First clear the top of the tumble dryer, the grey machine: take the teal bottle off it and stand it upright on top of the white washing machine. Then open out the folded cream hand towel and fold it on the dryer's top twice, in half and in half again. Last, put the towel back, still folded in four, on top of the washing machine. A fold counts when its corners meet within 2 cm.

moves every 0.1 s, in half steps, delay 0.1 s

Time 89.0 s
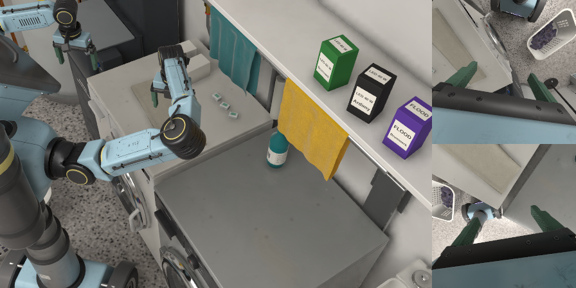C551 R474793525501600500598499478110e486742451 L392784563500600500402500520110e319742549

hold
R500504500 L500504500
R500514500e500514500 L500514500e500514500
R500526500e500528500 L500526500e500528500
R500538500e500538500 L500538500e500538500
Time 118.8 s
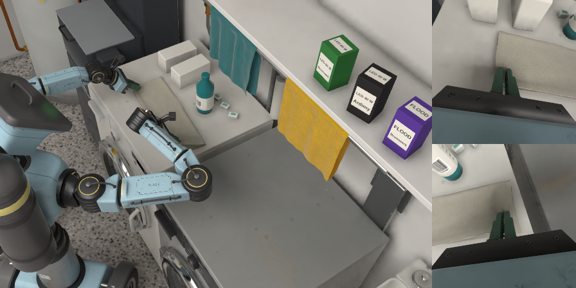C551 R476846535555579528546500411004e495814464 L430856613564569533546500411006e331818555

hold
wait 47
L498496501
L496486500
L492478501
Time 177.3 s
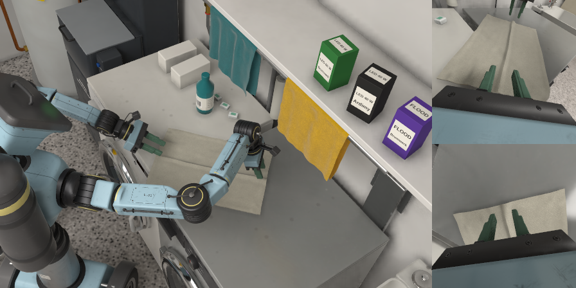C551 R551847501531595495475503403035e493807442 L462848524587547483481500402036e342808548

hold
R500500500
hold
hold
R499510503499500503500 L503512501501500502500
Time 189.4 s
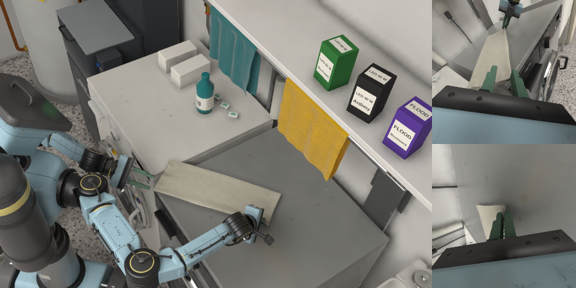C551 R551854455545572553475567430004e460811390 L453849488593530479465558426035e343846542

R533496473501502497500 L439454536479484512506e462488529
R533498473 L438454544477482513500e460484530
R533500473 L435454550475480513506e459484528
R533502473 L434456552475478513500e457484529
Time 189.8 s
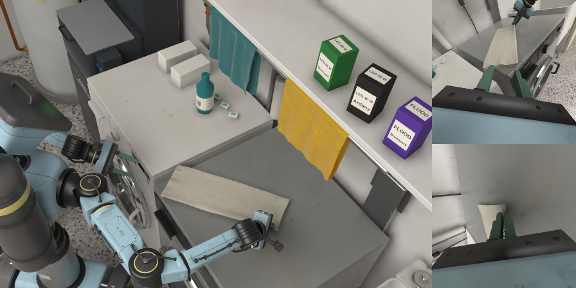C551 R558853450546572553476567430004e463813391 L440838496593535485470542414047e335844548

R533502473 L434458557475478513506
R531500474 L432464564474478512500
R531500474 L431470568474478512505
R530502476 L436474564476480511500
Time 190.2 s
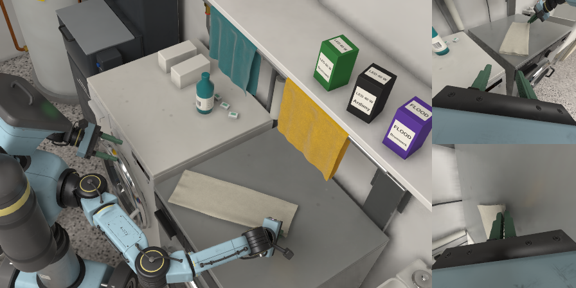C551 R564854444546572553475567430004e467816394 L425830508591541493483523404058e325841554

R527504480 L444478557478484510500
R520502484 L459484545484486508500
R511500490 L473488529491490505500
R507500495 L486494514494496502500
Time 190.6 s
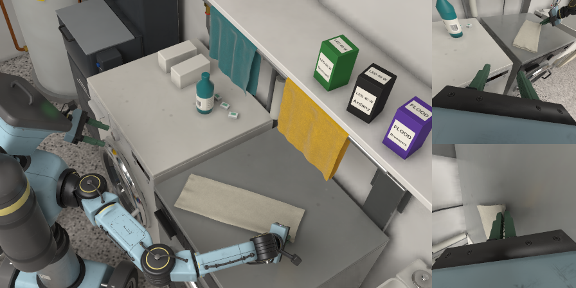C551 R569854440546572553475567430004e470818397 L414826519589546498493509401058e314839558

hold
R500500500
R499500498500500500500
R499500498500500500515
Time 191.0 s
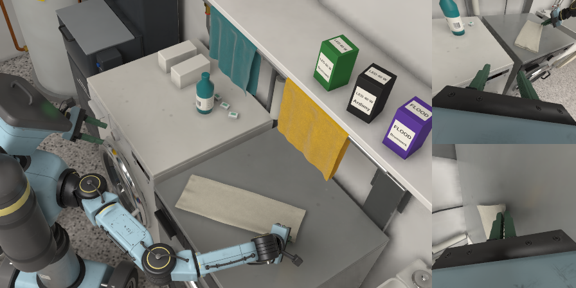C551 R570854439546572552475567430004e471818398 L413825520588547498494507400058e313839558

R500496500
R500494500
R500494500
R500492500498500501503
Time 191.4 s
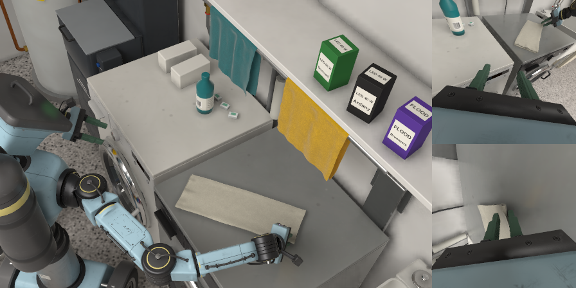C551 R570854439546572553475567430019e471818398 L413825520588547498494507400058e313839558

R499488498494498502500
R498484494489496504506
R497476491481494507500
R494470489477492506504
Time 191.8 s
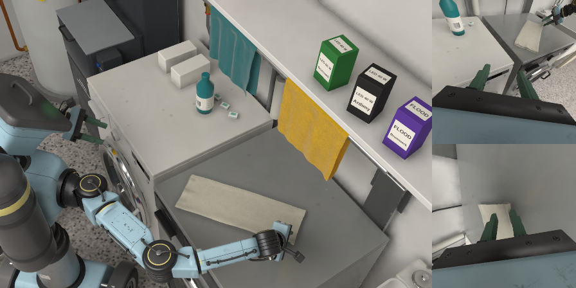C551 R569850438543576549475562425028e471815399 L413825520588547498494507400058e313839558

R489470498477484506500
R481476507479476508500
R477482517483472506500
R475488520487470505504
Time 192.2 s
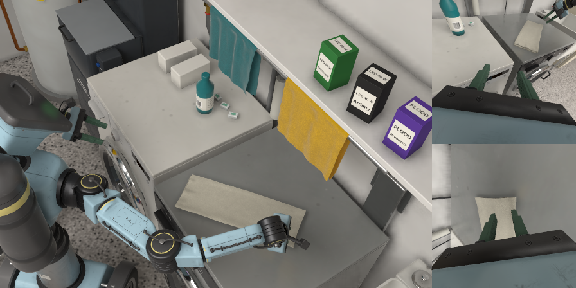C551 R566844439533585541484548414032e475808403 L413825520588547498494507400058e313839558

R473490520489468504500
R474492522489468504500
R474490522489466506500
R473490520489466506504
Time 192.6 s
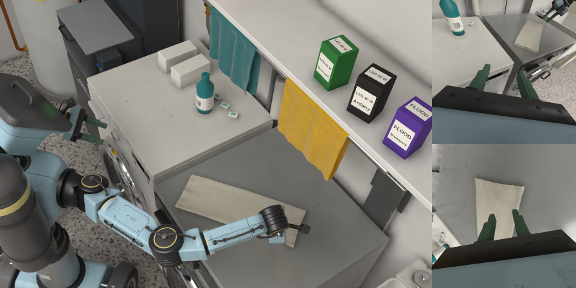C551 R560842443520590539504539408036e477805406 L413825520588547498494507400058e313839558

R475492520489468504500
R475490520487468505500
R473490520487468505500
R473492520489468504504
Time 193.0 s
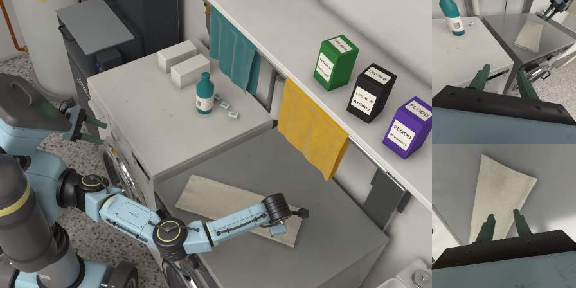C551 R556840447509593536523533408040e479803410 L413825520588547498494507400058e313839558

R473492519489468504500
R473492520489468504500
R474494522488466502500
R474496522487466500500
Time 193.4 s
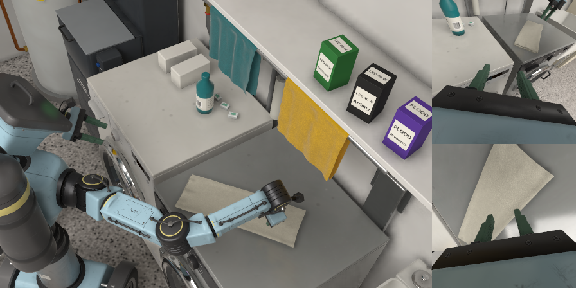C551 R549838452497596527546525415044e481802413 L413825520588547498494507400058e313839558

R472498523489468498500
R473500525490468497500
R475500524490468495500
R476502526490468495500e496488501
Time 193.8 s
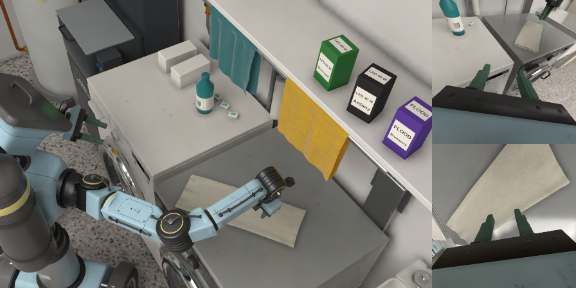C551 R543838457494598518567517427044e482800415 L413825520588547498494507400058e313839558

R474504527489468493500
R474504527489468493500
R476504526491468493500
R476504526491468493500
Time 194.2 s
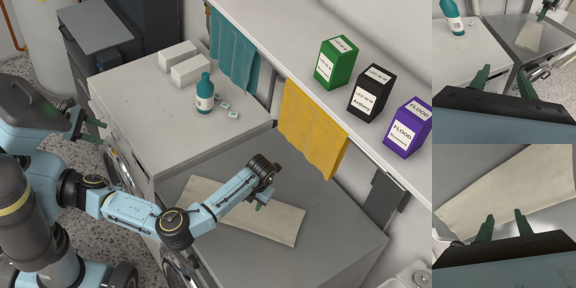C551 R538838463496600508583508445044e481798415 L413825520588547498494507400058e313839558

R477504524492472495500
R480504522492474495500
R487502518494480496500
R491502510495488498500
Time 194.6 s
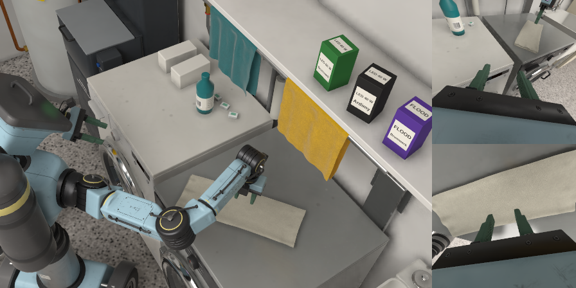C551 R534839467499600502592501461044e481798415 L413825520588547498494507400058e313839558

R495502504497494499500
hold
hold
hold
R500518500501502502500
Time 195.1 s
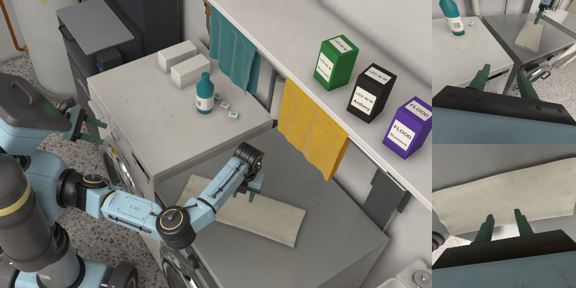C551 R533839469501600500594499467044e482798416 L413825520588547498494507400058e313839558

R502538499
R503558501500502500500
R503566501502504499500
R500558500
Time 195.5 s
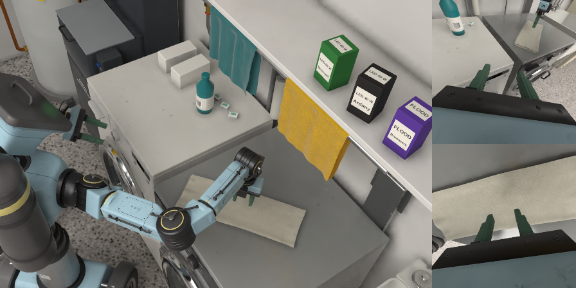C551 R533847469500600500594500466044e482799415 L413825520588547498494507400058e313839558

R499540498500500500500
R500520500
hold
hold
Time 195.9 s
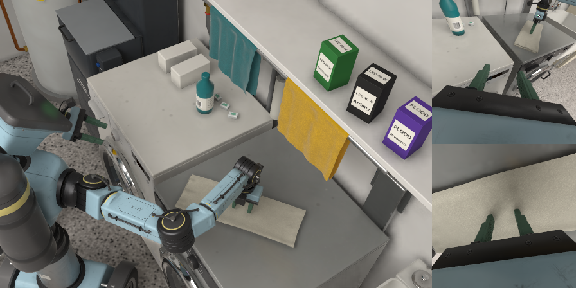C551 R533856469500600500594500465044e482800415 L413825520588547498494507400058e313839558

hold
R500502500
R500504500
R500506500
R500506500500500500503
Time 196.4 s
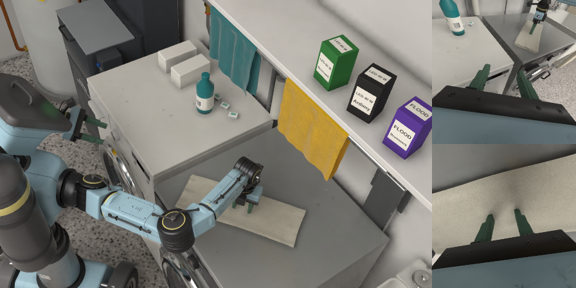C551 R533857469500600500594500465044e482800415 L413825520588547498494507400058e313839558

R500506500500500500503
R500506500500500500503
R500504500500500500497
hold
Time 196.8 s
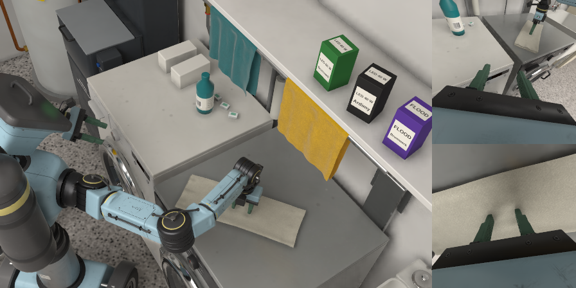C551 R533857469500600500594500465047e482800415 L413825520588547498494507400058e313839558

hold
R500506500
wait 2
R500504500501500502490
R500504500501500502490
R500506500500500500490
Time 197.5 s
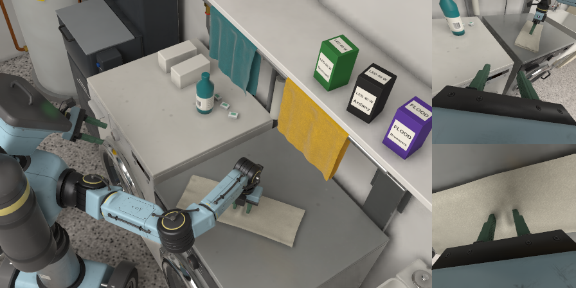C551 R533857469500600500593500464037e482800415 L413825520588547498494507400058e313839558

R500506500500500500490
R500506500500500500490
R502506499500500500490
R502504499500500500490
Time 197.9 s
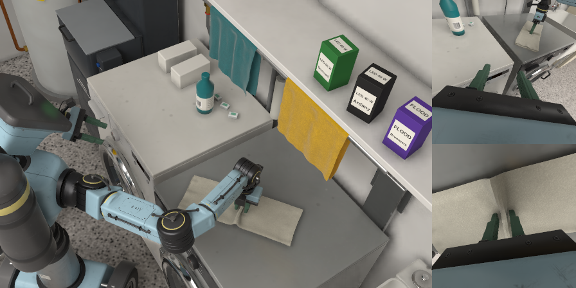C551 R533857469500600501593500464017e482800414 L413825520588547498494507400058e313839558

R500506500498500501492
R500506500498500501493
R500506500500500500495
R500506500500500500495
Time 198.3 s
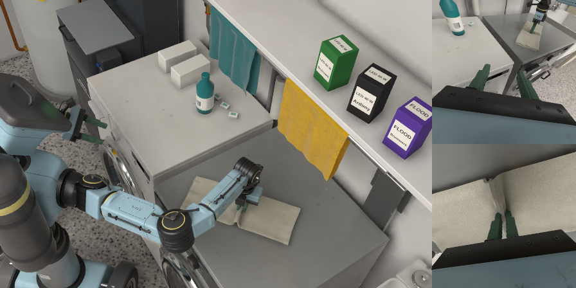C551 R533857469500600500593500464009e482800415 L413825520588547498494507400058e313839558

hold
hold
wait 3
R500486500
R500466500499502498500
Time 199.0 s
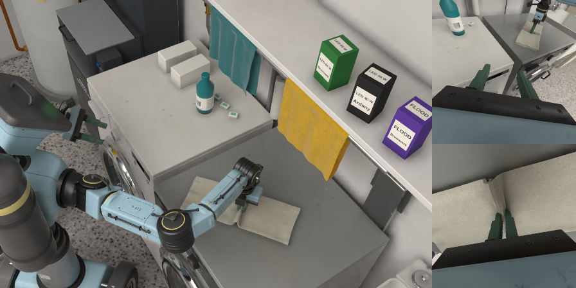C551 R533857469500600500593500464008e482800414 L413825520588547498494507400058e313839558

R500442500498506494500
R502420499495508491500
R508406497494510489500
R516404492493510488500
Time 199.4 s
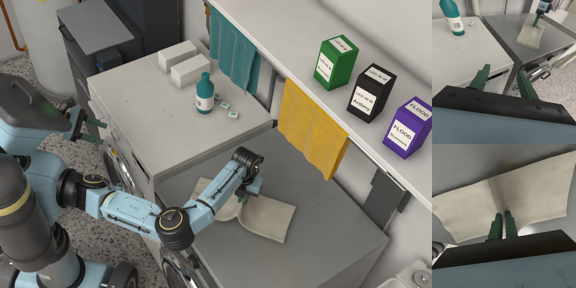C551 R533842469505600498592495460008e481797415 L413825520588547498494507400058e313839558

R528404483491510482500e493456515
R542406476487510477500e489442521
R551408470486510473500e483434523
R557414468485508471500e483442523
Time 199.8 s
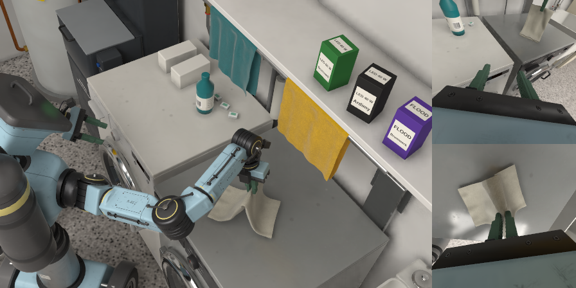C551 R540822464518598489587479455008e480789418 L413825520588547498494507400058e313839558

R546424474484508470500e485454518
R525440487484506470500
R485480510487504475500
R447518530489502481500
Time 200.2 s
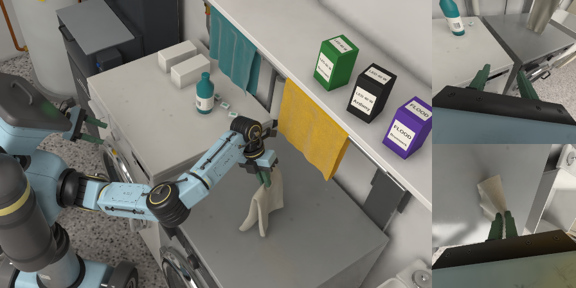C551 R548807460537590477577457454008e477778422 L413825520588547498494507400058e313839558

R430536541492500484500
R426540542493500486500
R430546541491500488500
R434552540492500490500
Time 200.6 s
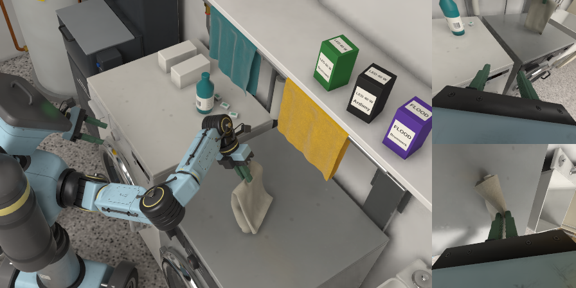C551 R533815469548583471571444457008e473776419 L413825520588547498494507400058e313839558

R437560536495500493500
R442564532495500493500
R443568532495500493500
R444570533496500495500
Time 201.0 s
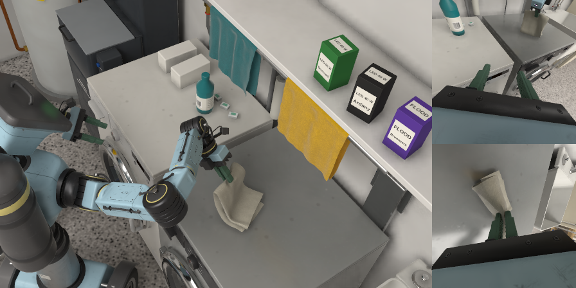C551 R521826476553579468567438459008e475776421 L413825520588547498494507400058e313839558

R444570533496500495500
R446568533495500493500e525504557
R445568531495500493500e522498566
R445564531496500495500e524502570
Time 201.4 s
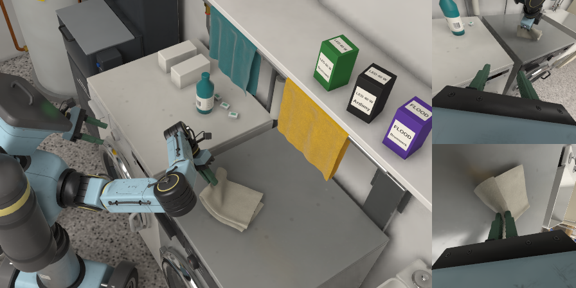C551 R509841483557575466564434461008e481779431 L413825520588547498494507400058e313839558

R449554530499500496500e520506571
R455542527499500496500e513500570 L500500500
R462530523497500497500e505492564
R470520517e501494549
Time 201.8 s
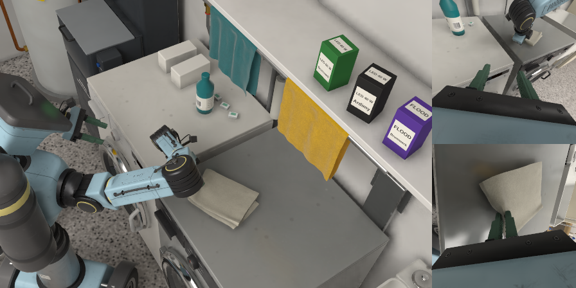C551 R497853491560571464561430463008e485779446 L413825520588547498494507400058e313839558

R482510509
R494504502
hold
hold
R509488495501500502500
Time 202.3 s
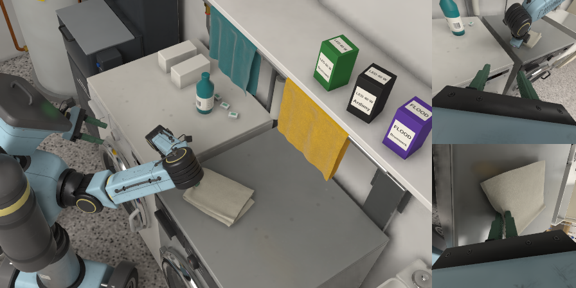C551 R494855492560571463561430464008e485778453 L413825520588547498494507400058e313839558

R518472491504500505500
R530452483505500507500
R538438477505500509500
R542432476506502511500
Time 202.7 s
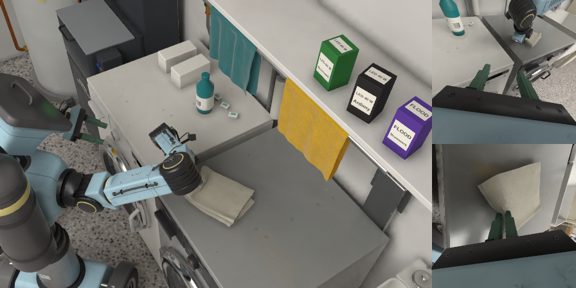C551 R498850490558574465564433462008e483776445 L413825520588547498494507400058e313839558

R544428475506502511500
R545428473509500512500
R544428469509500512500
R543430461509500514500
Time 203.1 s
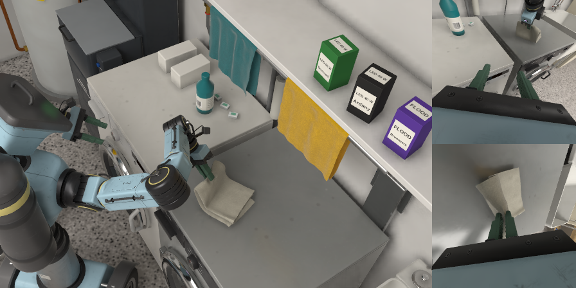C551 R507835485550581469569441458008e475771429 L413825520588547498494507400058e313839558

R542434457511500517500
R540438453511500519500
R539440449511500519500
R536440448511500519500
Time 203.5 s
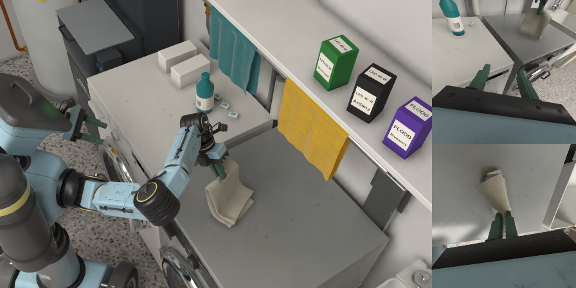C551 R516820475540589476576454454008e469772418 L413825520588547498494507400058e313839558

R536440446512500521500
R534446447512500521500
R531454452512500521500
R527464458512500521500
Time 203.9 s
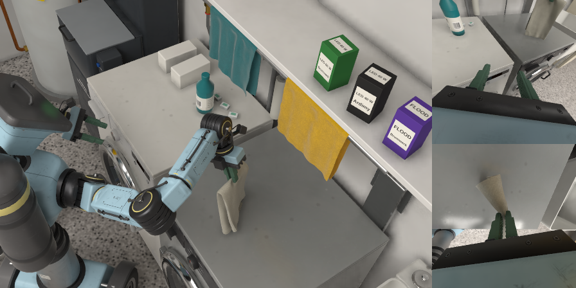C551 R524808463525596485582471450008e467774413 L413825520588547498494507400058e313839558

R522476462512500521500
R519486465512500521500
R518490468512500521500e510496515
R514492475509500518500e504490518
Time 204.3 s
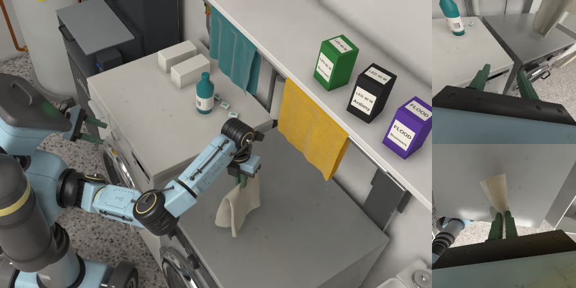C551 R529802455509599495585489449008e470776414 L413825520588547498494507400058e313839558

R507494485506500511500e502490512
R504498492e502496506
R501498497501502502500e499498503
hold
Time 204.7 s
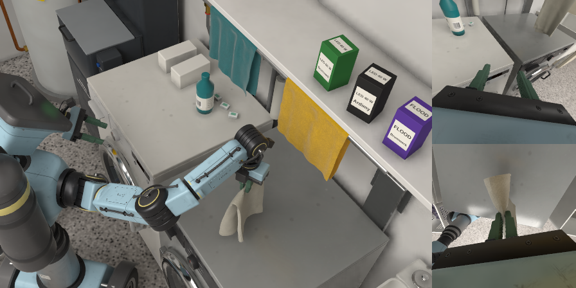C551 R531801451501600500586499449008e470774417 L413825520588547498494507400058e313839558

R500500500501500502500
hold
R500500500
hold
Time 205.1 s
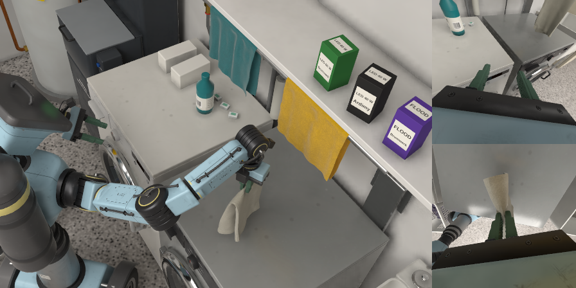C551 R531801451500600500586500448008e471774417 L413825520588547498494507400058e313839558

hold
hold
hold
hold
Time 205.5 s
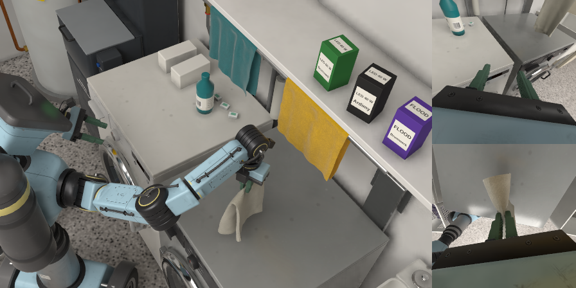C551 R531801451500600500586500448008e471774417 L413825520588547498494507400058e313839558

hold
hold
hold
hold
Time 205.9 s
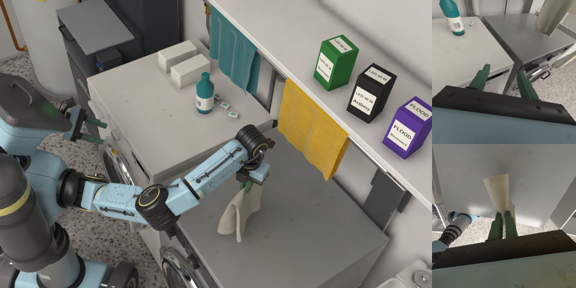C551 R531801451500600500586500448008e471774417 L413825520588547498494507400058e313839558

hold
hold
hold
hold
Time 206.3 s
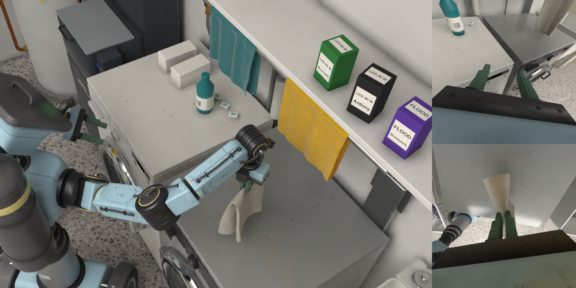C551 R531801451500600500586500448008e471774417 L413825520588547498494507400058e313839558

hold
hold
hold
hold
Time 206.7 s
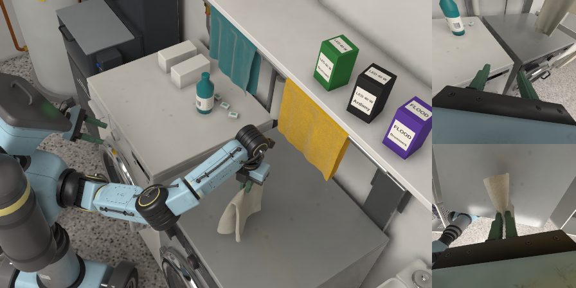C551 R531801451500600500586500448008e471774417 L413825520588547498494507400058e313839558

hold
hold
hold
hold
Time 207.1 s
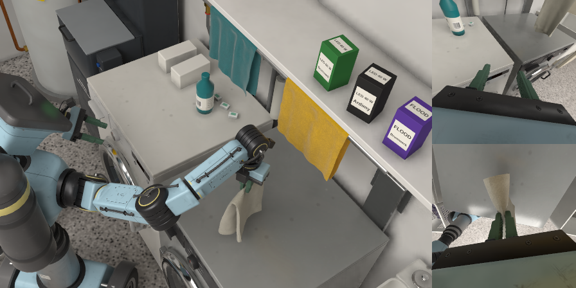C551 R531801451500600500586500448008e471774417 L413825520588547498494507400058e313839558

hold
hold
hold
hold
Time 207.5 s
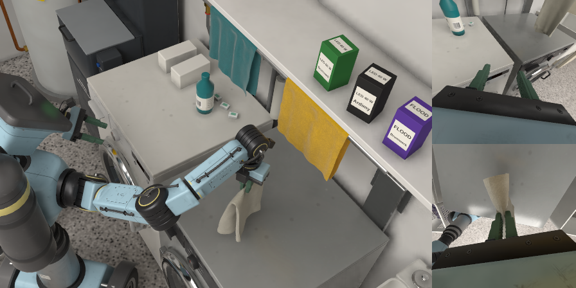C551 R531801451500600500586500448008e471774417 L413825520588547498494507400058e313839558

hold
hold
hold
hold
hold
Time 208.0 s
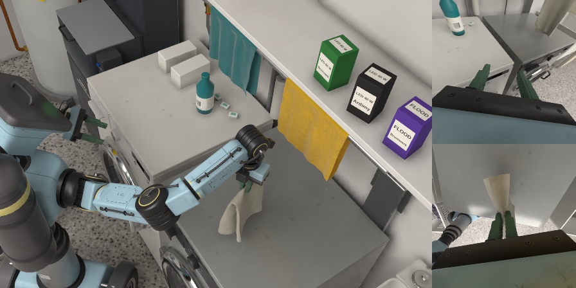C551 R531801451500600500586500448008e471774417 L413825520588547498494507400058e313839558

hold
hold
hold
hold
hold
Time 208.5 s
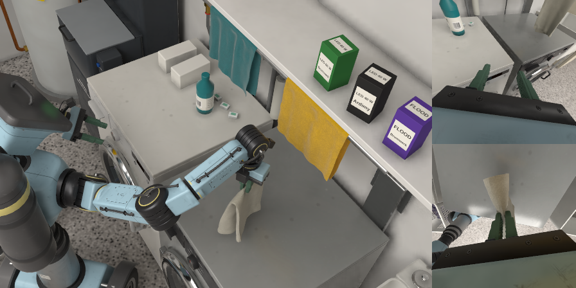C551 R531801451500600500586500448008e471774417 L413825520588547498494507400058e313839558

hold
hold
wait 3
R500500500500494500500
R499500498500486500500
